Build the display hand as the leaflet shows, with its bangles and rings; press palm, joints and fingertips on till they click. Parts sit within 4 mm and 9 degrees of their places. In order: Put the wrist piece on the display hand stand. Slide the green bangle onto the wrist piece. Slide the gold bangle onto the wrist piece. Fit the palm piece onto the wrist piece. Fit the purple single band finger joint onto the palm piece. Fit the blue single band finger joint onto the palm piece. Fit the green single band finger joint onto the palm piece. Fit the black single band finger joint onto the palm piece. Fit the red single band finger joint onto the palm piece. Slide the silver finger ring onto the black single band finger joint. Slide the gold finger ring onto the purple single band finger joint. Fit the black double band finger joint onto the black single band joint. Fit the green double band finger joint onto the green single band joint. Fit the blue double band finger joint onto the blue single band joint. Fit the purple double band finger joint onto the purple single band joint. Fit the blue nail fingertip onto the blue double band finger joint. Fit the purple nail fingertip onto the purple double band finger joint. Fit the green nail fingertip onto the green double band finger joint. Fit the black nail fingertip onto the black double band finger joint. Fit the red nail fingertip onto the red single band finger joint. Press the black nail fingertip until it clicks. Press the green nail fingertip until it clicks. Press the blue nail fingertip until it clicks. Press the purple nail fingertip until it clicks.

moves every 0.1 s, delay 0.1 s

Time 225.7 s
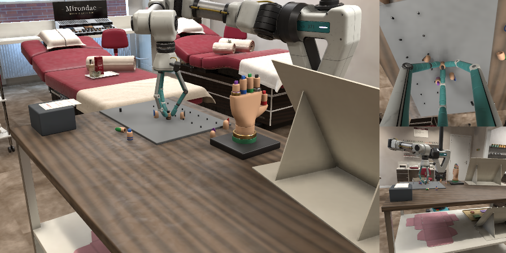C518 R479596571500600500400500505012t500486698i510506698m490506698e483511659

R501481499
R502475499e503491502
R502474499500501500500
R503476500500503500500
R503478499500506500500
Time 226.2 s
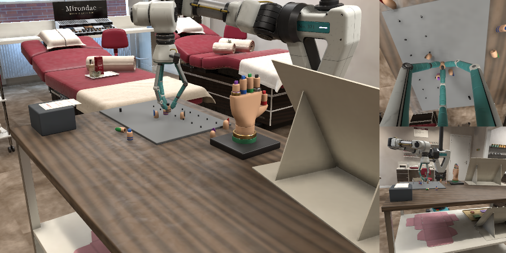C518 R479587571500600500400500505012t500486698i510506698m490506698e484508659

R504477498500509500500
R506472496500514500500
R509468493501517500500
R514466489501520500500
R519466485500522500500
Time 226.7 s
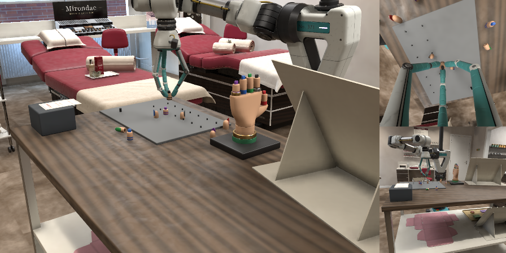C518 R481576569500600500403500524012t500486698i510506698m490506698e484504657

R524470481500523500500
R526473479500522500500e498479482
R528475478500522500500
R529476477500522500500
R530478478500522500500t500510497i484492494m514491494
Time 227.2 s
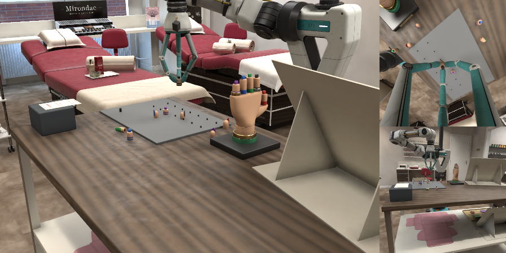C518 R492563561500600500417500556012t500486698i510506698m490506698e484494647

R529478477500522499500
R529478478500522500500e504479479
R529478478500523500500
R529478478500523500500
R529478476499523500500
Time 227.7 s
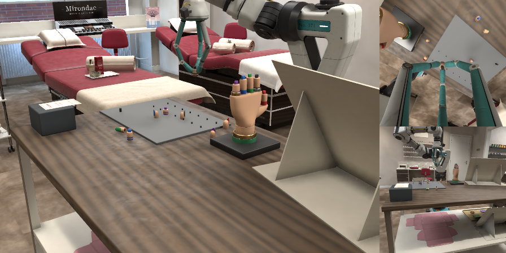C518 R504554551500600501441500581012t500486698i510506698m490506698e485484636

R529478477499522500500
R529477477499522500500e510476477
R529478476500522499500
R530479476500522499500
R530482475500522500500i486491494m515492494
